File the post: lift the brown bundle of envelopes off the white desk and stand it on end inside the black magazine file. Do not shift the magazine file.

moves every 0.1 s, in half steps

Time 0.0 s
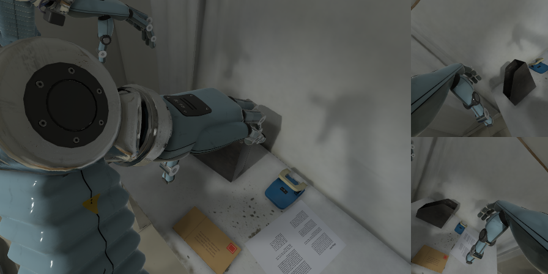C550 R508569305500600500575500567108t516523626i525655627m507655627r489656622l472656603e489582234 L460580388500600500426500433108t516477626i525345627m507345627r489344622l472344603e387590387

hold
Rt500499500i500501500
Rt500496499i500505497m500503498r500502499
Rt500491497i500510494m500508495r500506497l500503498
Rt500489495i500512492m500512493r500511494l500507493
Rt500491494i500509494m500511493r500512492l501507493
Rm500507495r500509494l500506493
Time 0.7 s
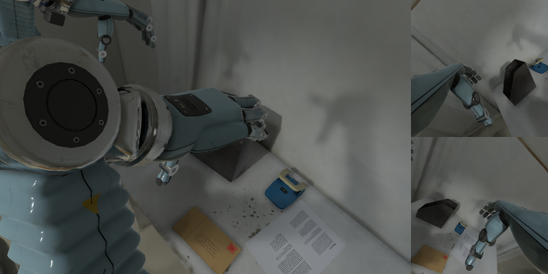C550 R508569305500600500575500567108t516512622i525668619m507667620r488667616l472662597e489582234 L460580388500600500426500433108t516477626i525345627m507345627r489344622l472344603e387590387

Rl499506493
Rt500499499i500501499
hold
R500502500
R500508500e497500487
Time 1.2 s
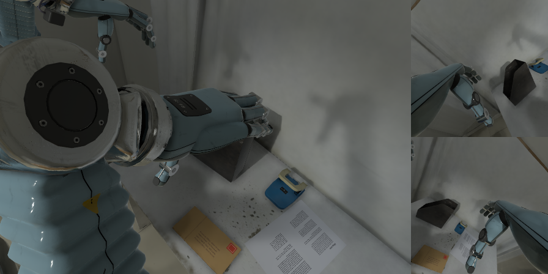C550 R508569305500600500575500567108t516509619i525670618m507670618r488671613l471667591e489583234 L460580388500600500426500433108t516477626i525345627m507345627r489344622l472344603e387590387

R501516502e495502478
R503524505e492498473
R504536507500498500500e490502465 L498498500
R504548509e493514463
R508564510502498500500
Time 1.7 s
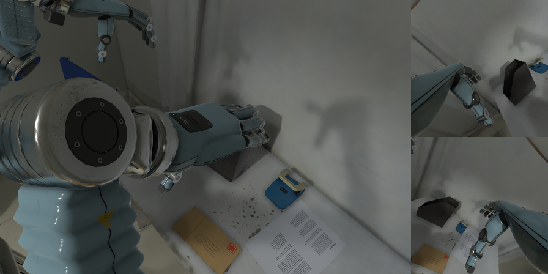C550 R509577306500600500574500567108t516509619i525670618m507670618r488671613l471667591e487584226 L460580388500600500426500433108t516477626i525345627m507345627r489344622l472344603e387590387

R511578515502496500500
R512590518
R512596518500498500500
R513598516500496500500e499548479
R513600516
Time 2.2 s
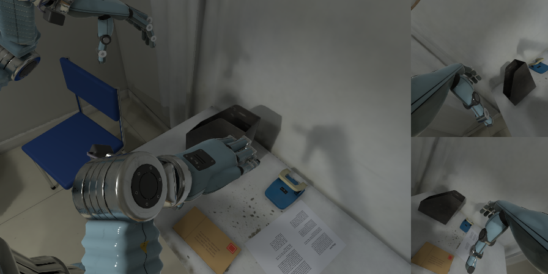C550 R512600310500600500572500569108t516509619i525670618m507670618r488671613l471667591e487595219 L460580388500600500426500433108t516477626i525345627m507345627r489344622l472344603e387590387

R513600516500498500500
R512596518500496500500
R511592515
R511590513500498500500
R512588511
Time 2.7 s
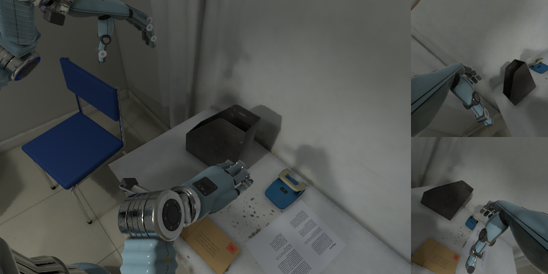C550 R516629315500600500570500571108t516509619i525670618m507670618r488671613l471667591e486607216 L460580388500600500426500433108t516477626i525345627m507345627r489344622l472344603e387590387

R510586511500498500500
R508582510
R506582510500498500500
R506578510
R506576510
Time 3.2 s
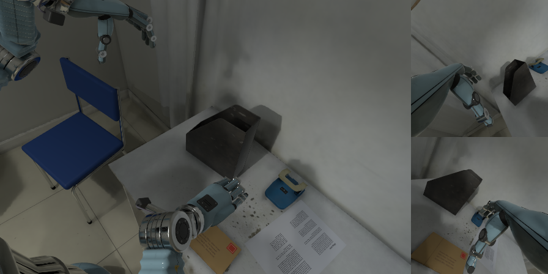C550 R518653318500600500569500573108t516509619i525670618m507670618r488671613l471667591e485619216 L460580388500600500426500433108t516477626i525345627m507345627r489344622l472344603e387590387

R506572510
R506572508502498500500
R505568505
R503564505e493530504
R500556506
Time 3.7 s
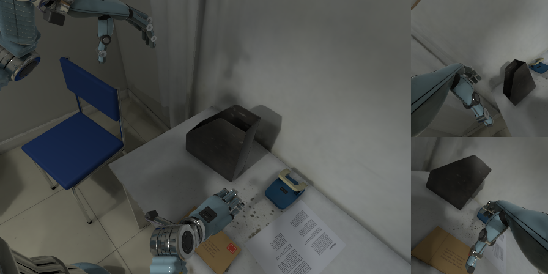C550 R520670320499600500568500573108t516509619i525670618m507670618r488671613l471667591e483630217 L460580388500600500426500433108t516477626i525345627m507345627r489344622l472344603e387590387

R501550504
R501544502
R502534500
R500524502
R500518500
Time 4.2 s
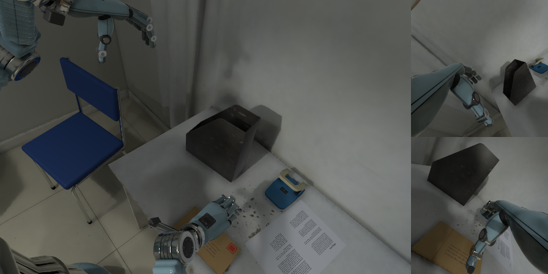C550 R520683321499600500568500573108t516509619i525670618m507670618r488671613l471667591e481636218 L460580388500600500426500433108t516477626i525345627m507345627r489344622l472344603e387590387

R500512500
R500506500
R500502500
hold
hold
R498500500t500501500i500499501m500499501r500498501l501499502
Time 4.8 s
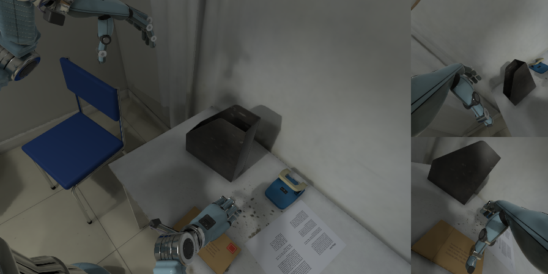C550 R520685321499600500568500573108t516509619i525670618m507670618r488671613l471667591e481637218 L460580388500600500426500433108t516477626i525345627m507345627r489344622l472344603e387590387

R498504500t500504502i500495504m500495504r500494504l501496505
R500510500
R500520498t500504503i500495504m500495504r500495503
R499530498t500501501i500499501m500499500l500498503
R499540498t500506502i500495502m500498500
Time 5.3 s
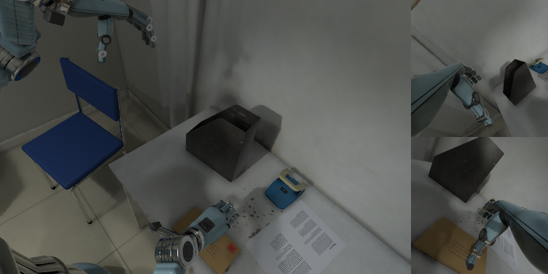C550 R520691321499600500568500573108t516514622i525664622m507664622r489664618l472662597e480639219 L460580388500600500426500433108t516477626i525345627m507345627r489344622l472344603e387590387

R499544498t500502500i500497501m500498500
R499546498t500505502i500495502m500497502
R499546496t500499500i500500501m500501501
R499546496t500502501i500498501m500500501
R499546498t500497499i500503499
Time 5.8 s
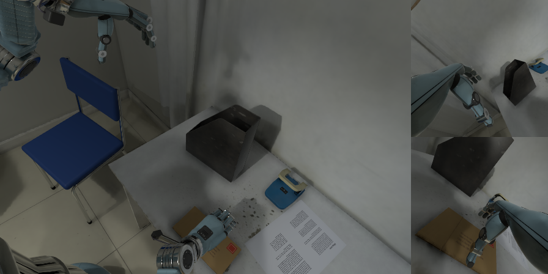C550 R520702320499600500568500573108t516518623i525660624m507663623r489664618l472661597e477646219 L460580388500600500426500433108t516477626i525345627m507345627r489344622l472344603e387590387

R499542498
R500534498
R500524498
R500514500
hold
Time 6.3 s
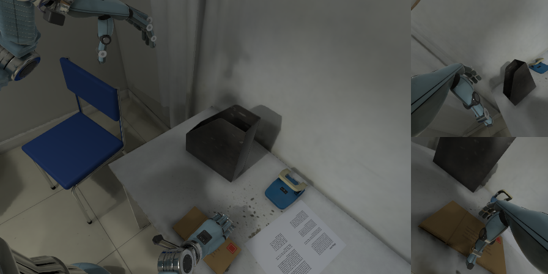C550 R520711320499600500568500573108t516515622i525663623m507663623r489664618l472661597e474650220 L460580388500600500426500433108t516477626i525345627m507345627r489344622l472344603e387590387

hold
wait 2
R498502500
R499506498
R499508498
R499508498
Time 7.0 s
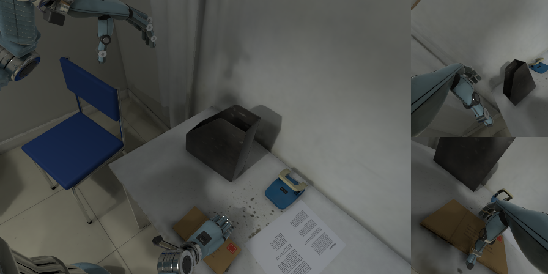C550 R520712320499600500568500573108t516515622i525663623m507663623r489664618l472661597e474651220 L460580388500600500426500433108t516477626i525345627m507345627r489344622l472344603e387590387

R498506500
R498504500
R498502500
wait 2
Rt500505503i500494503m500495503r500495503l500494506
hold
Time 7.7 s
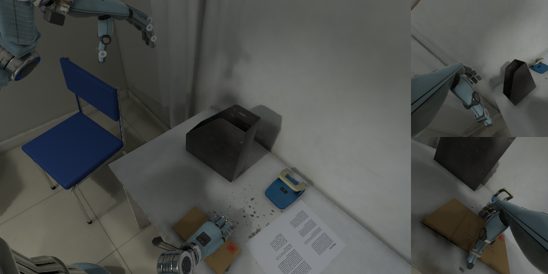C550 R520713320499600500568500573108t516517623i525661624m507661624r489663619l472660599e473651220 L460580388500600500426500433108t516477626i525345627m507345627r489344622l472344603e387590387

Rt500504503i500495503m500495503r500495503l500495505
Rt500499501i500495502m500495502r500495502
Rt500497498i500495501m500495501r500495502l500499501
Ri500495500m500495500r500495501l500498502
Ri500501500m500495500r500494500
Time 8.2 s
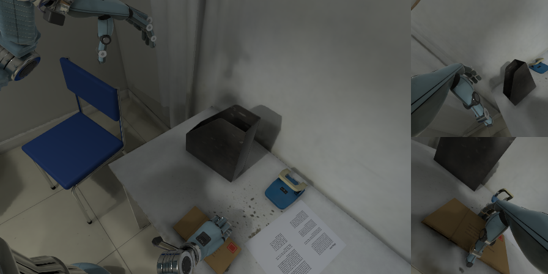C550 R520713320500600501568500573108t516519625i525653627m507654627r489655622l472655604e473651220 L460580388500600500426500433108t516477626i525345627m507345627r489344622l472344603e387590387

Ri500502500m500494500r500495500l500497502
Rm500494501r500495500l500496501
Rm500494501r500495500l500495500
Rt500502501i500498501m500499501r500497500l500498499
R498502500t500506503i500495502m500499501
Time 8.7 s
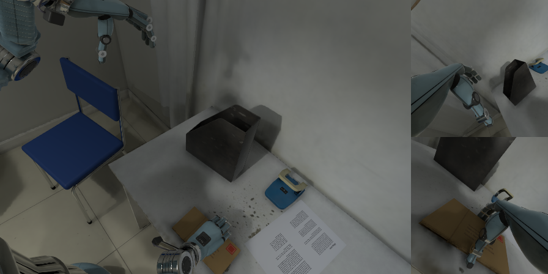C550 R520713320500600501568500573108t516517624i525654627m506648627r489647622l472648606e473651220 L460580388500600500426500433108t516477626i525345627m507345627r489344622l472344603e387590387

Rt500509503i500493502m500497500r500498501l500501500
Rt500509502i500494502m500496501
R500502500t499507502i500493501m500493501r500497501l500498500
Rt499506502i500492501m500490501l500496500
hold
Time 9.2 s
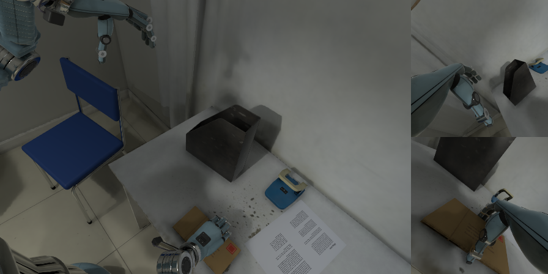C550 R520713320500600501568499573108t516522626i525649628m506648627r489648622l472646606e473652220 L460580388500600500426500433108t516477626i525345627m507345627r489344622l472344603e387590387

Rm500492501
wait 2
R498496500
R498490500e509488498
R500480500
R501472502
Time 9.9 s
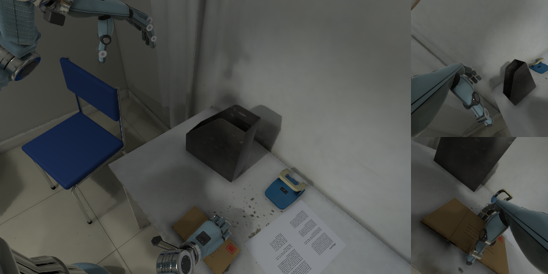C550 R520711320500600500568500573108t516521626i525648628m506648627r489648622l472645606e474650220 L460580388500600500426500433108t516477626i525345627m507345627r489344622l472344603e387590387

R499468504
R498468501
R498468501
R497472503
R499478504
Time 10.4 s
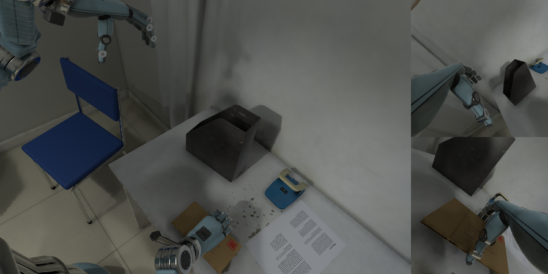C550 R519703320500600501568500573108t516521626i525648628m506648627r489648622l472645606e476646219 L460580388500600500426500433108t516477626i525345627m507345627r489344622l472344603e387590387

R500486502
R500492500
hold
hold
hold
R498498500 L498502500t500492501i500512500m500512500r500512500l500506503
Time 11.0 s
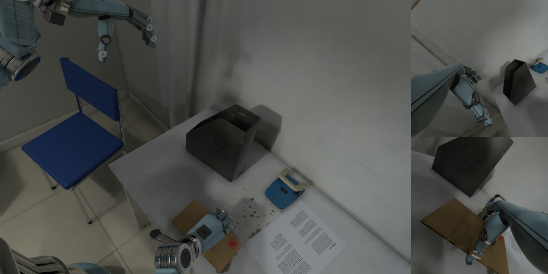C550 R519701321499600500568500573108t516521626i525648628m506648627r489648622l472645606e477645219 L460580388500600500426500433108t516477626i525345627m507345627r489344622l472344603e387590387

R498496500t499507502i499494502r500496501 L498506500499498498500t500490502l500509503e486498507
R500494500502500499500 L498508500495498497500t500489500i500512500m500512500r500512500l500512501e483500508
R500494502 L496512499495498497500t500488500i500512500m500512500r500512500l500511500e488506507
R498492501502502499500 L497516497493496494500t500490500i500512500m500512500r500512500l500511499e485510509
R498488501504502499500 L497522497490496491500t500492499i500511500m500511500r500511500l500510500e481516512
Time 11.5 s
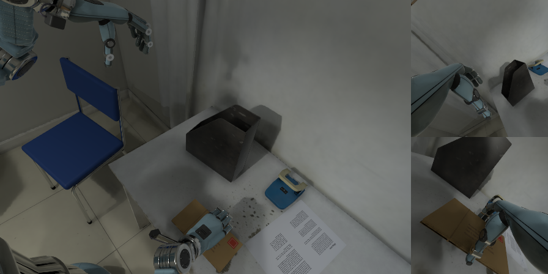C550 R519700321500600502569498573108t516521626i525648628m506648627r488648622l472645606e477646218 L460583387503600496427500431079t516462629i525366627m506366627r489366622l473363607e384591389

R496486501506502500500 L495528497488494491500t500494499i500505500m500505500r500505500l500504500e474518514
R496484501509504498500 L493534496486494488500t500493500i500503500m500503500r500503500l500503500e463518517
R495480503511504499500 L493540494483492485500t500499500m500501500e461522517
R493480502511506499500 L493546496479490484500t500495500i500506500m500504500e456530518
R495478503511506497500 L495550495477490484500i500501500m500501500e457534516
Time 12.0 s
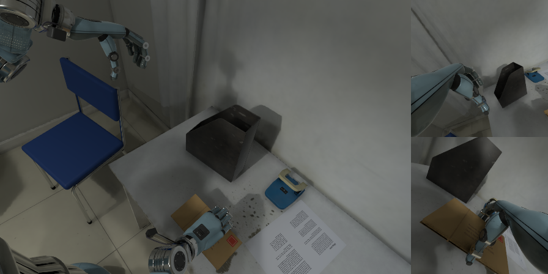C550 R518695322502599511571491570108t516521626i525648628m506648627r488648622l472645606e474647216 L459593386517597483432498427064t516454628i525374627m506373627r489372622l473370606e374597393

R493476504513506497500 L496552493475490483500t500496500e457542514
R495472505516508496500 L496552493476490481500t500498500i500499500m500501500e465552510
R493474504516508496500 L494552492476490481500t500498500i500499500m500499500
R493476504515506498500 L496554493478488482500t500499500
R492474506517506496500 L496552491478488482500m500499500
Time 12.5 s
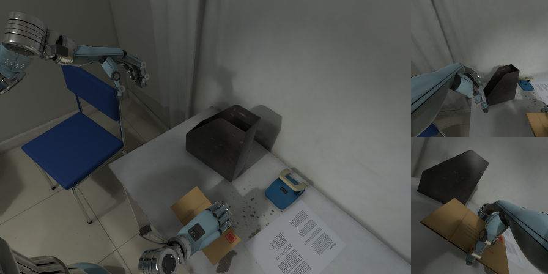C550 R517688324506597524575480563108t516521626i525648628m506648627r488648622l472645606e470652214 L459608383536586465439493421060t516449628i525373627m506373627r489372622l473370606e364612395

R490476508517508496500 L496550491478490482500
R492474508517508496500 L498550491478490482500
R492474508517508496500 L498548491477490484500e483570485
R490478508517508496500 L501546490479490484500e484572481
R489478510519508497500 L502544490479490484500
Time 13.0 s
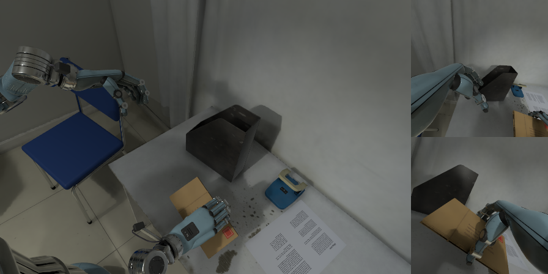C550 R515681326511591540579467552108t516521626i525648628m506648627r488648622l472645606e462661215 L460620380554570453445486417060t516449628i525373627m506373627r489372622l473370606e358630392

R487476511519510497500 L502544490481490485500
R487476511519510497500t499507501i500493502m501492501r501495502 L502542490481490485500
R489478512519510497500 L503540488481492485500
R489478512520508495500 L503536488481492485500
R486478513520508495500e461534523 L505536489483490485500
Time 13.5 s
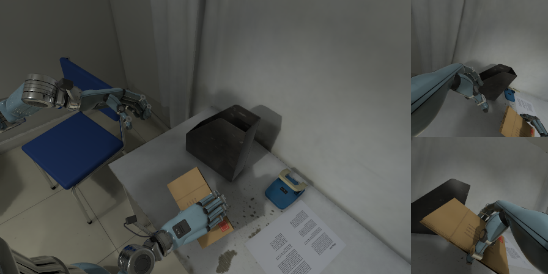C550 R512675330517583553582458539108t516522626i525648629m507647627r489647623l472645606e451671219 L461630377566554447450480416060t516449628i525373627m506373627r489372622l473370606e353646385

R486478513520510495500e458534528 L507534489483492485500
R488480515522510495500 L507534489483492487500
R485480517522510495500 L507532489483492487500
R484482514521510497500 L509528488485492488500
R483480516522510495500 L509526488485492488500
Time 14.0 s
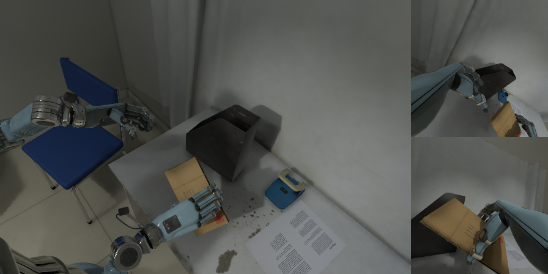C550 R508669334526570567582448522108t516522626i525648629m507648627r489648623l472645606e437680229 L464638374576535446453472416060t516449628i525373627m506373627r489372622l473370606e351659376

R485482517522510495500 L511526488485492488500
R485482519522510495500i499493502m500492501r500496501e449518547 L511524490486492488500
R485484519522510495500e461512540 L511520490488494489500
R485484519522510495500e468508535 L511516490488494491500
R485486517519508497500e476506531 L511516490487494493500
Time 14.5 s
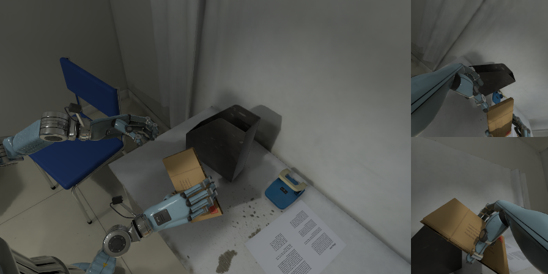C550 R504663340537552577581442501108t516522626i525648629m507648627r489648623l472645606e424685241 L467644372583518448455466417060t516449628i525373627m506373627r489372622l473370606e351668367

R488486514517508496500e480504528 L509512490489496493500
R491490512515506498500e485502525 L508510492493496494500
R491490510513504499500e493500519 L507508496495496495500
R494494509509504498500e499500512 L505506495495498495500
R494496507507504498500e507498506 L503504497
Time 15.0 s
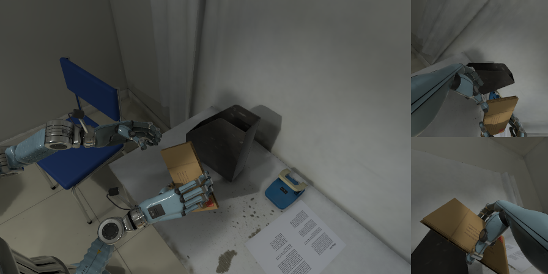C550 R502660343542541581580441489108t516522626i525648629m507648627r489648623l472645606e421686246 L470647370586510450456463418060t516449628i525373627m506373627r489372622l473370606e352672361

R495496505506502500500e512498501 L503502497498498500500
R498496501504502499500e515498498 L503502497498498500500
R498496501e513498497
Re509500498
R500500500
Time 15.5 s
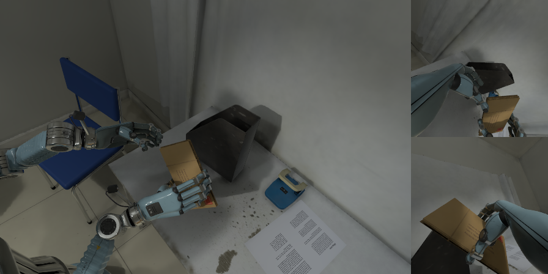C550 R501659345544537582579440485108t516522626i525648629m507648627r489648623l472645606e424685246 L471647369586509450457462418060t516449628i525373627m506373627r489372622l473370606e353673360

hold
hold
L503500497t500495500i500506500m500506500r500506500l500506500
L508500494t500489499i500512500m500512500r500512500l500512500
L518500488t500489499l500510500
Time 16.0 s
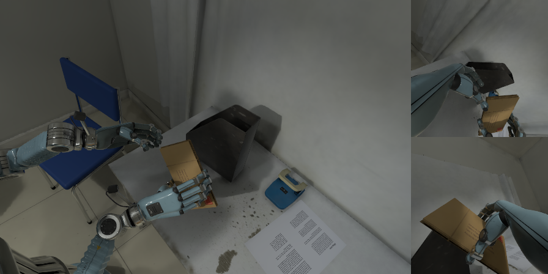C550 R501659345544538582579440485108t516522626i525648629m507648627r489648623l472645606e424685246 L471647369586509450457462418054t516447628i525377627m506376627r489375622l473374606e354673359

L525502484t500496500i500502500m500501500r500506500
L530502481t500497500i500501500m500502500
L532500481t500496500i500504500e529500493
L532502479t500498499i500502500e529498493
L530500479t500496500i500503500
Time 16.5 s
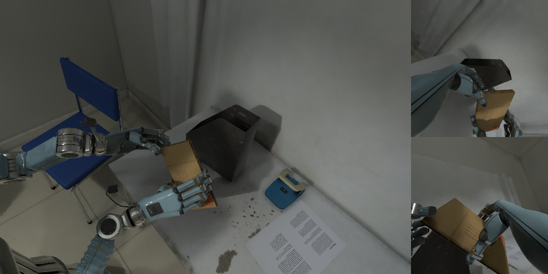C550 R502659344544538582579440485108t516522626i525648629m507648627r489648623l472645606e424685246 L479648365586509450457462418035t516437627i525386627m506384627r489384622l473381606e362673357

L530502481t500501500i500499500
L527500484
L519500488
L510500492i500499500
L505500497
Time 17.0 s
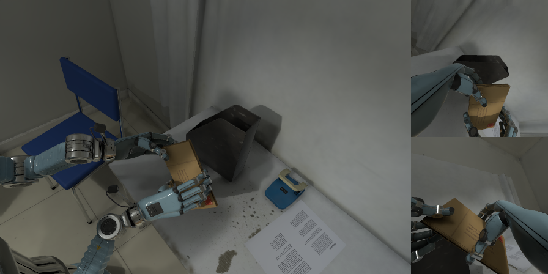C550 R501659344544538582579440485108t516522626i525648629m507648627r489648623l472645606e424685246 L486648360586509450457462418035t516437627i525385627m506385627r489384622l473381606e368674354

hold
hold
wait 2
Lt500496499i500505500m500505500r500505500l500505500
hold
Lt500495499i500505500m500505500r500505500l500505500
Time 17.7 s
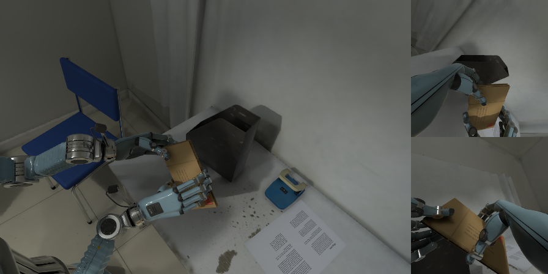C550 R501659344544538582579440485108t516522626i525648629m507648627r489648623l472645606e424685246 L486648360586509450457462418029t516434626i525389627m506389627r489388622l473385606e368674354

Lt500496502i500505500m500505500r500505500l500505500
Lt500495500i500505500m500505500r500505500l500505500
Lt500495499i500505500m500505500r500505500l500505500
Li500505500m500505500r500505500l500505500
Lt500498500i500505500m500505500r500505500l500505500
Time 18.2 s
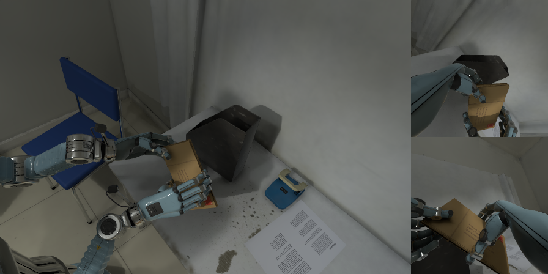C550 R501659345544538582579440485108t516522626i525648629m507648627r489648623l472645606e424685246 L486648360586509450457462418015t516428627i525396628m506396628r489396623l472394606e368674354

Lt500500501i500501500m500500499r500505500l500505500
L498500500t500495499i499504499m500501499
Lt500490497i499507498m500502499r500502499
Lt501488496i499508497m500504499r500503499
Li499508498m500505499l500502500
Lt501490494
